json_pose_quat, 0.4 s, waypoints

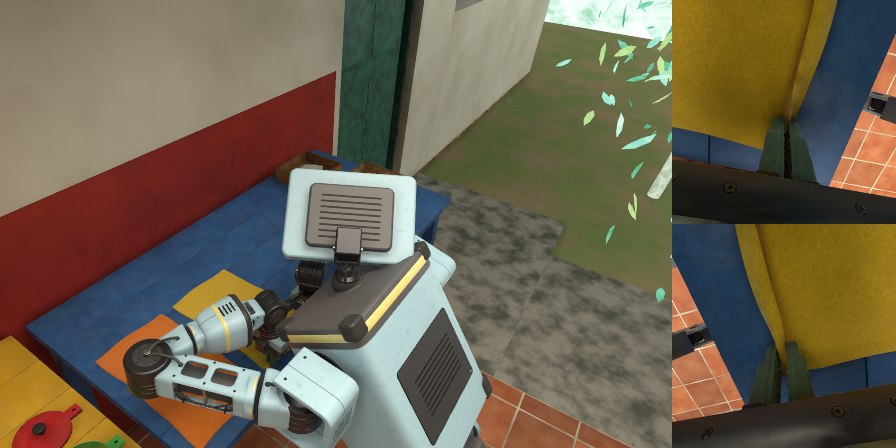R 310 -74 15, 4 0 -100, 100 -2 4, 8. L 315 92 15, 3 0 -100, -100 2 -3, 3. Base. Camera -262 712 1090, 43 -69 -59, -83 -56 5
{"right": {"position": [0.310, -0.074, 0.015], "rotation": [0.014, 0.715, 0.699, 0.013], "gripper": 0.008}, "left": {"position": [0.315, 0.092, 0.015], "rotation": [0.010, -0.699, 0.715, -0.013], "gripper": 0.003}, "base": [0.000, 0.000, 0.000]}

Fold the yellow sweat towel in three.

{"right": {"position": [0.345, -0.074, 0.060], "rotation": [-0.032, 0.714, 0.699, -0.031]}, "left": {"position": [0.350, 0.093, 0.061], "rotation": [-0.029, -0.699, 0.714, 0.030], "gripper": 0.000}}
